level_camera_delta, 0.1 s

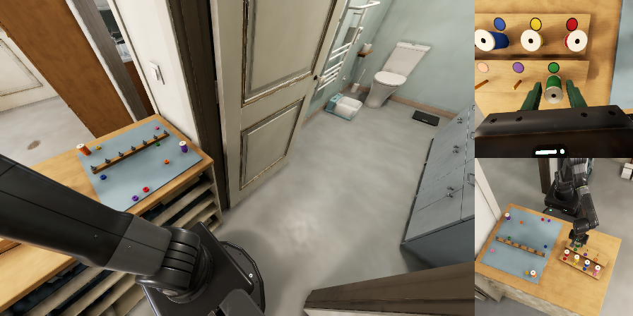R -657 489 211, 0 100 0, 74 0 67, 44. Base. Head -45 48. Camera 576, 0 74 67, 100 0 0

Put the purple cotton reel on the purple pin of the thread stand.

R501485500500500500505 B500500500
